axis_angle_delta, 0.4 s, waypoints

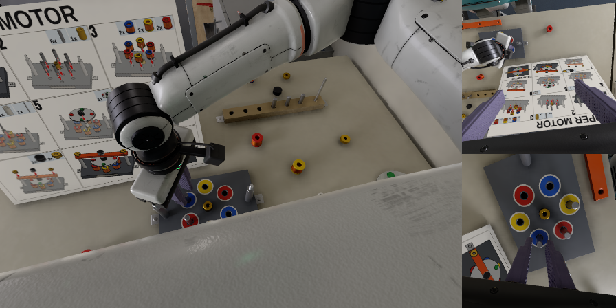R 313 49 63, 0 0 -100, -86 50 0, 24. L 397 190 478, 0 0 -100, 0 100 0, 128. Base. Head -14 60. Camera 135 -16 511, 49 -12 -87, -24 -97 0

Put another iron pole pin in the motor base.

right position: 4.4 -5.9 2.2; rotation: -0.84 0.54 0.04 0.1; gripper: 2.8
left position: 0.0 0.0 0.0
